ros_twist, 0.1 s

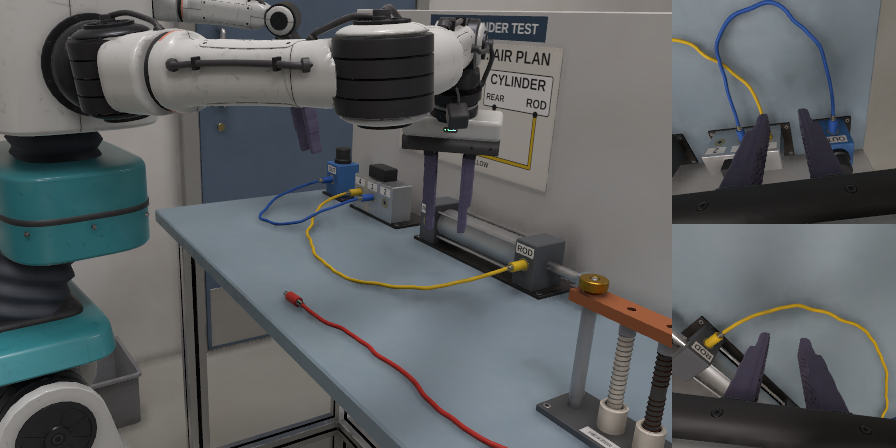R 483 -338 123, 18 14 -97, -60 80 1, 34. L 587 143 144, 21 -8 -97, 14 99 -5, 35. Base. Camera -211 -951 404, 59 75 -30, 79 -62 3

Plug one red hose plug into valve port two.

right_twist: {linear: {x: -0.176, y: 0.090, z: 0.018}, angular: {x: -0.05, y: -0.04, z: 0.72}}
right_gripper: {position: 0.034}
left_twist: {linear: {x: -0.044, y: 0.090, z: 0.047}, angular: {x: 0.03, y: -0.03, z: 0.00}}
left_gripper: {position: 0.034}
cmd_vel: {linear: {x: 0.000, y: 0.000}, angular: {z: 0.00}}
